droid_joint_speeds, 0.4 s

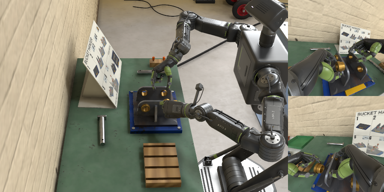R joints 91 31 -88 112 51 -51 111, 488 74 1019, -1 70 -71, 100 2 0, 29, tips 15 16 124, 15 77 126, 7 44 74, -10 40 66, -22 39 60. L joints 59 77 -66 125 68 -23 72, 460 164 987, 11 -79 -61, -99 -3 -13, 20, tips 15 -25 124, 16 -74 125, 6 -45 63, -10 -42 56, -22 -41 51. Torso joints 374. Base. Camera 646 1501 2072, -4 -79 -61, -100 3 3

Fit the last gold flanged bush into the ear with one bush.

[0.14, -0.26, -0.23, -0.32, 0.16, -0.18, -0.27, 0.69, 0.000, 0.000, 0.000, 0.000, 0.000, 0.000, 0.000, 0.000, 0.000, 0.000, 0.000, 0.000, 0.000, 0.000, 0.000, -0.38, -0.10, 0.08, 0.07, -1.10, -0.04, 0.48, 0.96, 0.000, 0.000, 0.000, 0.000, 0.000, 0.000, 0.000, 0.000, 0.000, 0.000, 0.000, 0.000, 0.000, 0.000, 0.000, 0.000, 0.000, 0.000, 0.000]
